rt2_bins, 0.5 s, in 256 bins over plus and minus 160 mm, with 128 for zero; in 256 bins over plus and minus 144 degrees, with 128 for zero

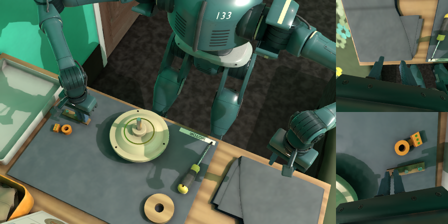R 432 -275 46, 0 1 -100, -1 -100 -1, 10. L 401 363 191, 0 0 -100, -26 -97 0, 40. Base. Camera 938 228 1104, -51 -20 -83, -42 91 4

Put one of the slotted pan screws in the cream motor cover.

0 144 173 168 128 128 139 254 128 128 128 128 128 128 162 128 128 128
